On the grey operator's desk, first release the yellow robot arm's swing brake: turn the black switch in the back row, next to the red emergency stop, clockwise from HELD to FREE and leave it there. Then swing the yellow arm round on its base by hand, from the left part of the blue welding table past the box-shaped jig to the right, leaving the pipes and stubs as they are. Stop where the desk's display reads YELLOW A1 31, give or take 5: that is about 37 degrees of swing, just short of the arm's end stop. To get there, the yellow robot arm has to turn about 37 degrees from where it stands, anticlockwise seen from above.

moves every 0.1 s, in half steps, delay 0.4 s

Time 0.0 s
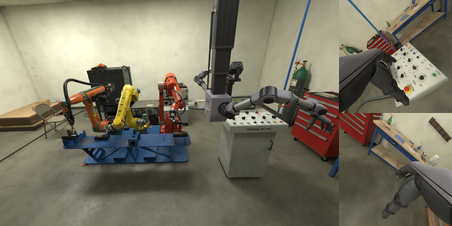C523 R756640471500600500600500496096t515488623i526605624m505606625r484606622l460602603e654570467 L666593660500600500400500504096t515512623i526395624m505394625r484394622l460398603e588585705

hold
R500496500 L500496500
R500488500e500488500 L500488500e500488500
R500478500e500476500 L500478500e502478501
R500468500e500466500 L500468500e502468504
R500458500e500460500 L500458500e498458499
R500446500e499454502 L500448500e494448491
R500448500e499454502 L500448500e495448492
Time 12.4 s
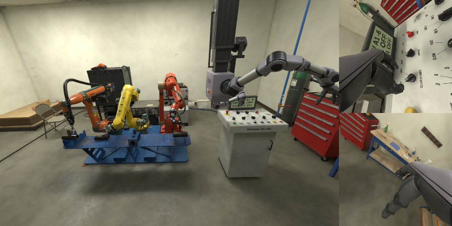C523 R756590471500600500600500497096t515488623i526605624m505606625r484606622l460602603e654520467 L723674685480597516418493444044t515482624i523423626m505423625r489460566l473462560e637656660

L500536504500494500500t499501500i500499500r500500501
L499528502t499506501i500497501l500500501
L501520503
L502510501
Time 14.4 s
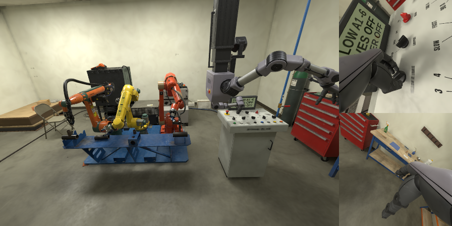C523 R756590471500600500600500497096t515488623i526605624m505606625r484606622l460602603e654520467 L724698689479597515422493438031t515476624i523430625m505430625r489460566l473462560e634657658

Lt500493500i500505500m500504500
hold
Lt500494500i500505500m500504500
Lt500495500i500505500m500504500
Lt500495500i500499500m500504500
Lt500495500i500499500m500504501
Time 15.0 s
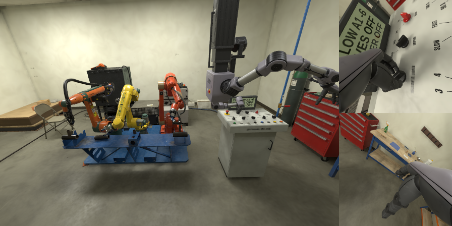C523 R756590471500600500600500497096t515488623i526605624m505606625r484606622l460602603e654520467 L724698689479597515422493438022t515471625i522434625m505433625r489460566l473462560e634657658

Lt500495499m500504500
Lt500500499m500505500
Lm500506500
Lt501491497i500505498m500504498l500500499
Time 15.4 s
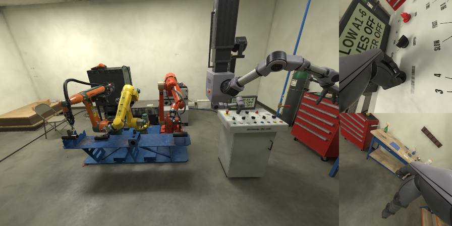C523 R756590471500600500600500497096t515488623i526605624m505606625r484606622l460602603e654520467 L724698689479597515422493438015t515465625i522434626m505438625r489460566l473462560e634657658

Lt503474490i499513496m500510494r500500498l500500498
Lt505461480i498520493m500517490r500500497l500500497
Lt506458476i498523491m500519489r500500497
Lr500500497l500500498
Lr500500497l500500498
Lr500500497l500500498
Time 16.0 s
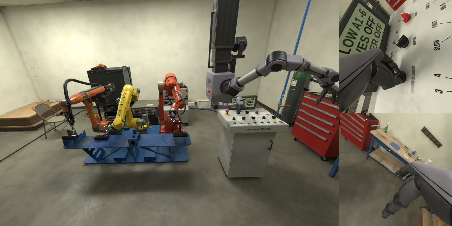C523 R756590471500600500600500496096t515488623i526605624m505606625r484606622l460602603e654520467 L724698689480597515422493438010t515463624i522434625m505442625r489460565l473462558e634657658

Lr500500497l500500498
hold
Lr500499497l500499498
hold
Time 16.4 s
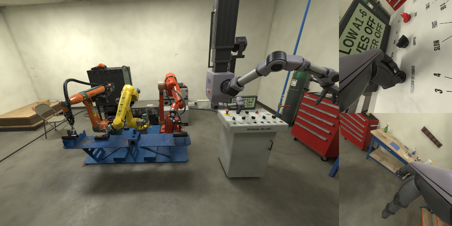C523 R756590471500600500600500497096t515488623i526605624m505606625r484606622l460602603e654520467 L724698689480597515422494438009t514462624i522434625m505442625r489460561l473462556e633657657

hold
Li498524490r500499499l500499498
L502498501499502502500
L500498500499506502500
